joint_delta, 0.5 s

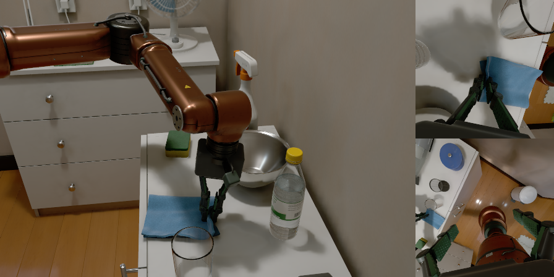R joints 126 44 -87 78 -56 97 -120, 510 5 401, 0 0 -100, 0 -100 0, 138. L joints 39 82 -39 102 90 -87 -27, 518 506 25, -10 -7 -99, -80 -58 12, 9. Torso joints 342. Camera 909 -11 656, -51 66 -55, 79 61 0

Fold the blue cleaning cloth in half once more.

L506504504499507492499495
